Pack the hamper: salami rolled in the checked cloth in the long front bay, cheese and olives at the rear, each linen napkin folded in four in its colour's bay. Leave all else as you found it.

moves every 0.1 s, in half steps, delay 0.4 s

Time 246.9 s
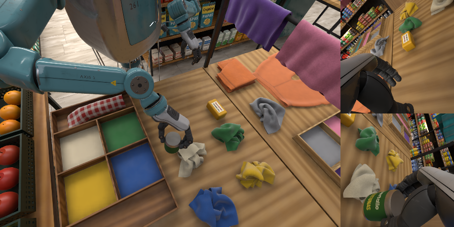C557 R505618292493594467598500479045t515514624i521576625m504573625e414553309 L528630411500600500424500565049t515485624i521421625m504421625e533604492

R458502454500512500500
R457504457500512500500
R458504459500512500500
R457504457501512502500
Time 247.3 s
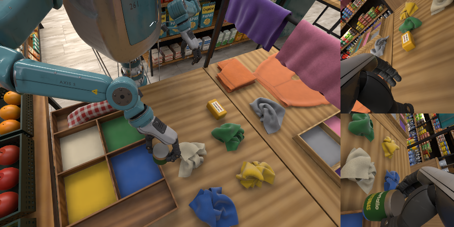C557 R496619284491594467596500472045t515514624i521576625m504573625e409552310 L528630411500600500424500565049t515485624i521421625m504421625e533604492

R457504457500512500500
R458504459500512500500
R457504457500512500500
R460506458500510500500
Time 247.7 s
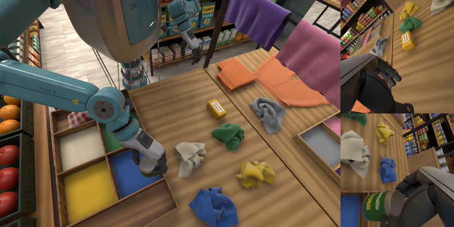C557 R486620273487594468593500463045t515514624i521576625m504573625e402550312 L528630411500600500424500565049t515485624i521421625m504421625e533604492

R460506458500510500500
R460506458498512501500
R460506458500512500500
R460506458500512500500
